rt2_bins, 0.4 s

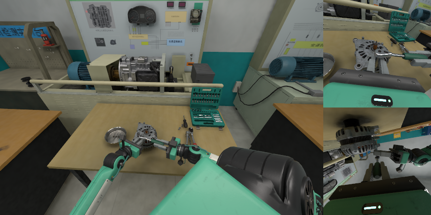R 451 -323 151, 89 44 -6, -44 90 0, 21. L 544 -279 132, 33 -90 -30, -94 -34 0, 12. Camera 117 -59 735, 59 -52 -61, -67 -75 0

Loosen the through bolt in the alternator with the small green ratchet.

0 154 100 128 130 128 228 255 128 128 128 128 128 128 232
